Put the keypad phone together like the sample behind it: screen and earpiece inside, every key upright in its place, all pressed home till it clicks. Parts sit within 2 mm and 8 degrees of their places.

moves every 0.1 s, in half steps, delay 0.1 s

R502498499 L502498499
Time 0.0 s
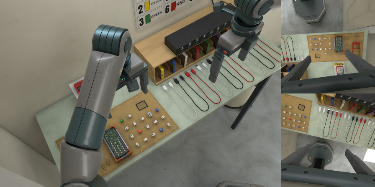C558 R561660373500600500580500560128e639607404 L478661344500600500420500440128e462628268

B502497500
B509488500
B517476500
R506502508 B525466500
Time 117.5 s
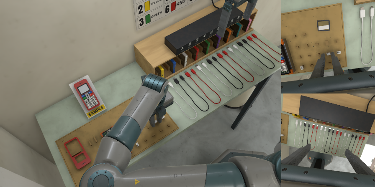C558 R576660422500600500580500560128e654607453 L500722355499600500585501553023e470644276

hold
hold
hold
L504498498500500500496
hold
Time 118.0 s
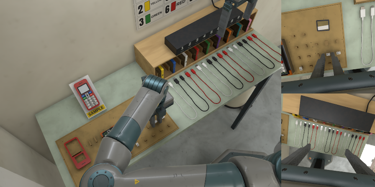C558 R576660422500600500580500560128e654607453 L500723355500600500585500553023e470644276

hold
L503498501500500500496
hold
L503498501500500500496
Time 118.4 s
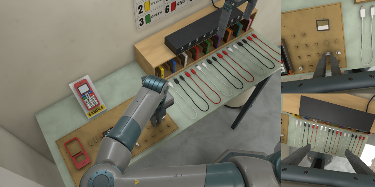C558 R576660422500600500580500560128e654607453 L501723355500600500585500553015e470644276

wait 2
L502496499
L502486499
L500472496
L491456486
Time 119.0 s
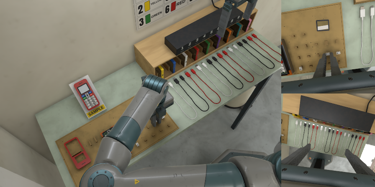C558 R576660422500600500580500560128e654607453 L501722355500600500585500553014e470643276

L478448473
L455458453
L435474434
L418488418
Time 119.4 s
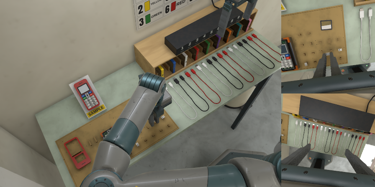C558 R577660422500600500580500560128e654607453 L496715350500600500585500553014e471642267

L408494407
L402498399
L401498397
L403500400
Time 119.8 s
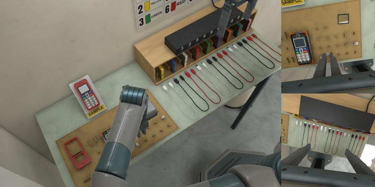C558 R576660422500600500580500560128e654607453 L481715336500600501585499553014e475645249

L411500408
L426502425
L443504443
L466506466
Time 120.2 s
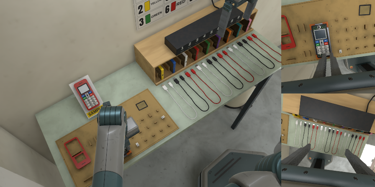C558 R576660422500600500580500560128e654607453 L468715322500600500585499553014e480647237

L483506484
hold
hold
hold
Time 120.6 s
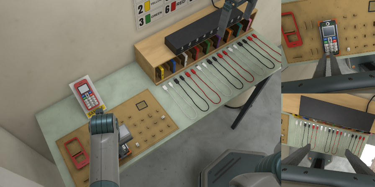C558 R576660422500600500580500560128e654607453 L464716319500600500585500553014e481648236

hold
L504502500
L504506500
L504510500
L503510501
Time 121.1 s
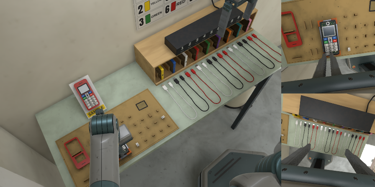C558 R576660422500600500580500560128e654607453 L464717319500600500585500553014e481648236

hold
hold
L502500499
hold
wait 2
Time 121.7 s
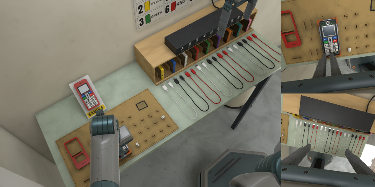C558 R576660422500600500580500560128e654607453 L464719319500600500585500553014e481648236

L503498501500500500514
L503498501500500500509
hold
hold
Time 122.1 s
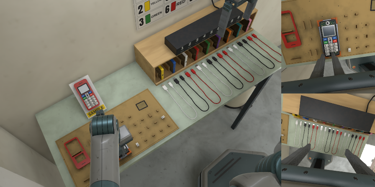C558 R576660422500600500580500560128e654607453 L464719320500600500585500553023e481648236

L504496498
L504490500
L507484501
L515484508
Re496502500 L522488514e494490514
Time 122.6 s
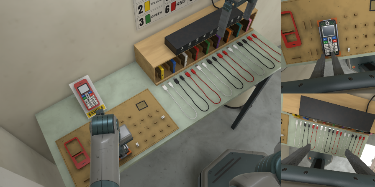C558 R576660422500600500580500560128e654607453 L465717320500600500585500553023e481648236

L522500514
L515510508
L509516505
L503516501
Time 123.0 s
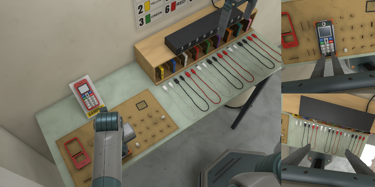C558 R576660422500600500580500560128e654607453 L467718321500600500585500553023e480647237

L503512501
L503510501
L503500501
L504488503500498500500
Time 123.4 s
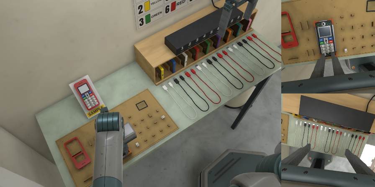C558 R577660422500600500580500560128e654608453 L467718321499600500585501553023e480647237

L507480505500488500500
L512474507500474500500
L520478510500454500500
L527488514502436499500
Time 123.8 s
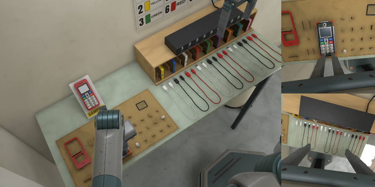C558 R576660422500600500580500560128e654608453 L468715323499600500578501562023e480646238

L531496518502418499500
L536500523500404500500
L539498525500396500500
L543498528500390500500e488492530
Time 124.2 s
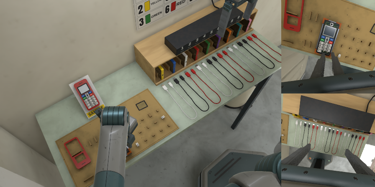C558 R576660422500600500580500560128e654607453 L473715326500600500541500591023e478646241

L543496528500388500500e487492528
L544498526500390500500e488490530
L538498524500398500500e488494530
L535504521500410500500e490494529
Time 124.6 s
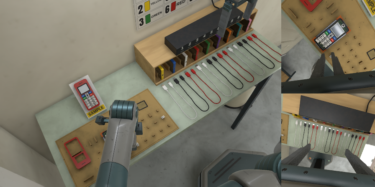C558 R576660422500600500580500560128e654607453 L479715330500600500483500599023e477645245

L528516517500426500500
L521530512500444500500
L513534509500464500500
L509534505
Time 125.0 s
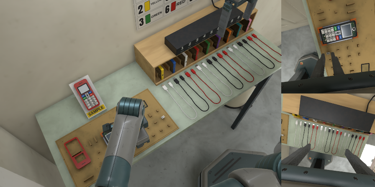C558 R576660422500600500580500560128e654608453 L483719332500600500450500587023e476645248

L505524502
L504516500
hold
hold
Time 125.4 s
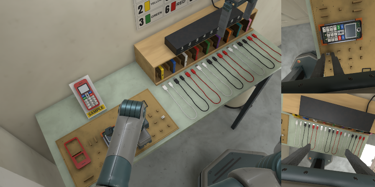C558 R576660422500600500580500560128e654608453 L483723332500600499447500585023e475646249

hold
hold
L502498499500500500496
hold
L503498501501500502496
